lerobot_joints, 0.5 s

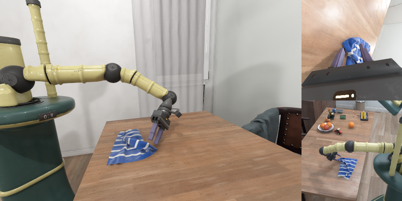R joints -56 85 -35 47 3 84 41, 530 305 46, 0 -71 -71, 0 -71 71, 46. Torso joints 679. Camera 847 -145 339, -57 80 -21, 82 57 -5
{"j1.pos": -56.5, "j2.pos": 84.5, "j3.pos": -34.7, "j4.pos": 46.7, "j5.pos": 2.7, "j6.pos": 84.1, "j7.pos": 40.6, "grip.pos": 42, "t1.pos": 679.0}

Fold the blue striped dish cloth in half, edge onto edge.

{"j1.pos": -56.3, "j2.pos": 75.2, "j3.pos": -32.0, "j4.pos": 60.3, "j5.pos": 7.3, "j6.pos": 70.6, "j7.pos": 36.8, "grip.pos": 45, "t1.pos": 678.7}
